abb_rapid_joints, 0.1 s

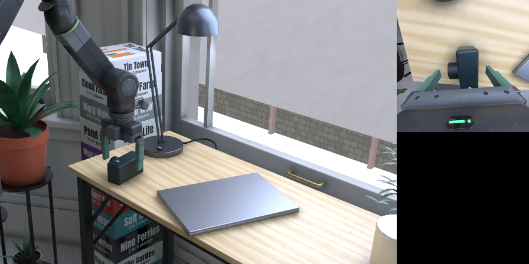R joints 48 53 90 0 37 -14, 342 -408 790, 0 0 -100, -56 -83 0, 110. Torso joints 455. Camera -1026 -560 1439, 93 -4 -38, -3 -100 3
MoveAbsJ [47.8,53.3,89.8,0.1,37.0,-13.6], vmax, fine, tool0;
g_MoveTo 109.9;
Set_torso [455.0];

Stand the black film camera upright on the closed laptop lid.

MoveAbsJ [47.8,55.3,89.6,0.2,35.0,-13.6], vmax, fine, tool0;
